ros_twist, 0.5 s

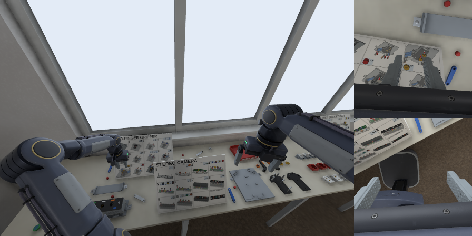R 400 -195 429, 0 0 -100, 0 -100 0, 110. L 421 470 160, 0 0 -100, -41 91 0, 35. Base. Camera 58 26 830, 81 20 -55, 24 -97 0

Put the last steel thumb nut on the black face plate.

right_twist: {linear: {x: 0.001, y: -0.002, z: -0.001}, angular: {x: 0.01, y: 0.00, z: 0.00}}
right_gripper: {position: 0.110}
left_twist: {linear: {x: 0.001, y: -0.002, z: 0.000}, angular: {x: 0.00, y: 0.00, z: 0.00}}
left_gripper: {position: 0.035}
cmd_vel: {linear: {x: 0.090, y: -0.244}, angular: {z: -0.191}}
